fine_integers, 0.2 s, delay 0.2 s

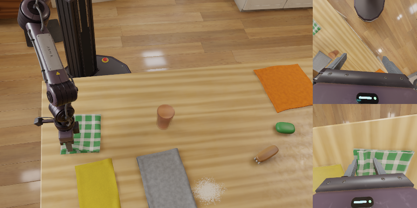R 450 -646 27, 3 -3 -100, -70 71 -5, 49. L 511 -33 430, 0 0 -100, 0 100 0, 110. Camera 960 -1002 1101, -26 53 -80, 83 55 10
44973,-64645,2669,-11784,28923,-688,4868,51112,-3338,43004,-19,-31406,-48,11000

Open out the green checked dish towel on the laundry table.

48268,-64010,2510,-10996,29346,-293,4991,51216,-3281,42969,-12,-31413,-22,11000
